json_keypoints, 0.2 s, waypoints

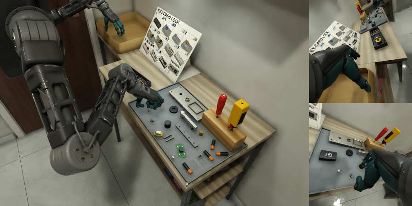R 357 -299 95, -1 0 -100, 85 -52 -1, 27, tips 16 18 107, 16 76 107, 6 44 74, -10 40 66. L 473 335 153, 0 -1 -100, -42 91 -1, 96, tips 15 12 123, 21 -106 124, 4 -106 125, -13 -107 122. Base. Camera 33 -870 783, 37 60 -71, 85 -53 -1
{"right": {"points": [358.5, -299.3, 214.6, 337.3, -286.8, 94.8, 377.7, -311.6, 94.5], "thumb": [15.6, 17.6, 106.6], "index": [16.1, 76.4, 107.5], "middle": [6.2, 43.6, 73.8], "ring": [-9.9, 40.2, 65.9]}, "left": {"points": [473.0, 336.6, 273.0, 448.9, 388.0, 152.3, 497.9, 282.8, 153.6], "thumb": [15.1, 12.0, 123.1], "index": [21.1, -105.7, 124.2], "middle": [4.0, -106.2, 125.3], "ring": [-12.5, -106.9, 121.5]}, "base": [0.0, 0.0, 0.000]}

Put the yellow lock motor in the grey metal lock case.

{"right": {"points": [348.5, -352.8, 204.6, 327.6, -340.3, 84.8, 367.5, -365.8, 84.5], "thumb": [16.6, 16.7, 106.6], "index": [16.7, 76.4, 107.4], "middle": [6.2, 43.2, 73.4], "ring": [-9.9, 40.2, 66.0]}, "left": {"points": [473.2, 336.2, 272.9, 448.4, 387.6, 152.5, 498.6, 283.1, 153.4]}, "base": [-0.5, 0.0, 0.000]}
